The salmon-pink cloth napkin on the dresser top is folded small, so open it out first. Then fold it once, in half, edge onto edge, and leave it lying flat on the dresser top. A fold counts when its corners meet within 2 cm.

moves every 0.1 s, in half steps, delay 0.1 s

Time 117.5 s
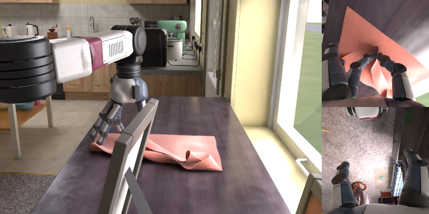C516 R311538296500600500600500496126t500425645i523574647m500574647r477574647e250463344 L479577455500600500589500546000t500511646i523413641m500497648r477416643e443523384

L500498500r500503501
L499490498i500502501
L498482494i500503501r500501500
L497472490r500502501
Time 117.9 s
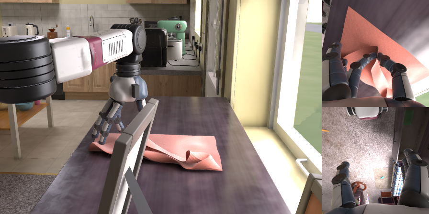C516 R311538296500600500600500496126t500425645i523574647m500574647r477574647e250463344 L478576455500600500589500546000t500511646i523417643m500497648r477421644e443523384

L494468487
L493468482t500484492i500503501
L492470478
L490474479
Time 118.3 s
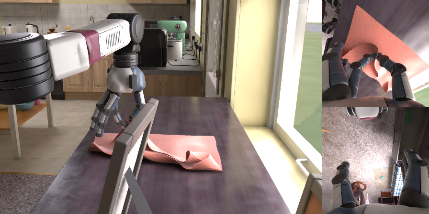C516 R311538296500600500600500496126t500425645i523574647m500574647r477574647e250463344 L477569452500600500589500546000t500509645i523421645m500497648r477422645e443523381

L492480481
L492484488
L496488493
L499494496
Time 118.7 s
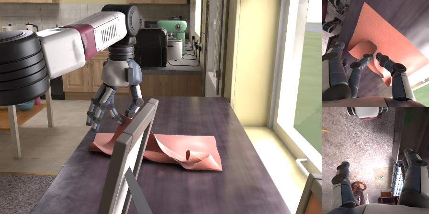C516 R311538296500600500600500496126t500425645i523574647m500574647r477574647e250463344 L475565448500600500589500546000t500509645i523422645m500497648r477422645e442522378

hold
hold
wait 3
L493492485500498500500
L487482469
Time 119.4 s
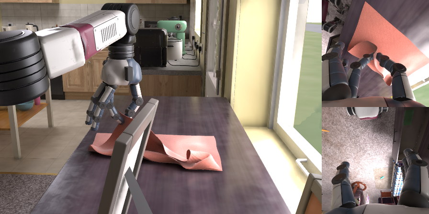C516 R311538296500600500600500496126t500425645i523574647m500574647r477574647e250463344 L475564448500600500589500546000t500509645i523422645m500497648r477422645e442522378

L480472454500498500500
L475468445500496500500
L474470441
L474476438498496501500e475478440
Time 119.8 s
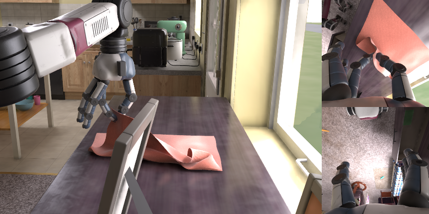C516 R311538296500600500600500496126t500425645i523574647m500574647r477574647e250463344 L471559439501600500588499548000t500509645i523422645m500497648r477422645e439520369

L474486435498496501500e470470436
L473496434498494501500e468480438
L476508434500494503500e466490437
L477516436500494503500e464498439
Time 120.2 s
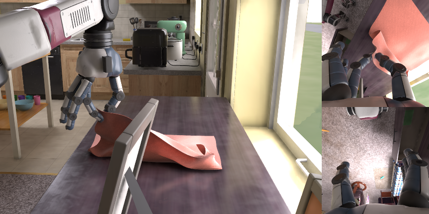C516 R311538296500600500600500496126t500425645i523574647m500574647r477574647e250463344 L466556426501600500586499551000t500509645i523422645m500497648r477422645e433516355

L477524436e462506440
L480528439500494500500
L482538442500494500500
L485542448500494500500
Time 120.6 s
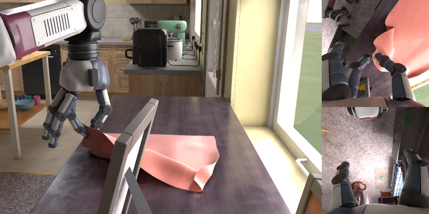C516 R311538296500600500600500496126t500425645i523574647m500574647r477574647e250463344 L461561413500600500584500554000t500509645i523422645m500497648r477422645e425517343

L487540456498494501500
L492534465
L494526474500498500500
L495520481500498500500
